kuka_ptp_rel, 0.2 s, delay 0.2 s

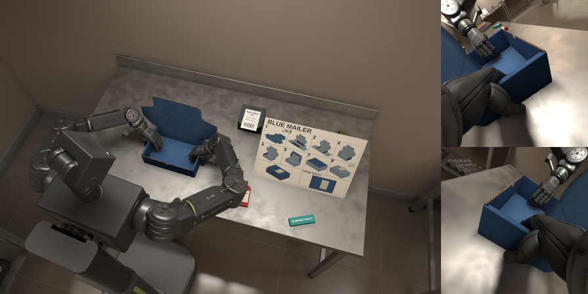R joints 56 33 -80 68 107 -64 -68, 481 -119 19, -20 -1 -98, -4 100 0, 30, tips 12 18 104, 17 61 105, 3 60 105, -11 61 102, -24 62 92. L joints 53 35 -77 73 104 -61 -63, 472 116 16, -20 0 -98, -2 100 0, 29, tips 13 -18 104, 17 -60 106, 4 -59 104, -11 -62 101, -24 -62 92. Torso joints 782. Base. Camera -162 -494 1444, 46 19 -87, 37 -93 0

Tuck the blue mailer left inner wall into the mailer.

R: PTP_REL {A1 1.58, A2 3.07, A3 0.46, A4 5.97, A5 -1.27, A6 -0.01, A7 3.75}
R: GRIP(30.1)
L: PTP_REL {A1 1.37, A2 3.06, A3 0.99, A4 5.81, A5 -0.66, A6 -0.36, A7 3.43}
L: GRIP(31.6)
L: SET_middle({middle_x 0.5, middle_y -0.9, middle_z 1.4})
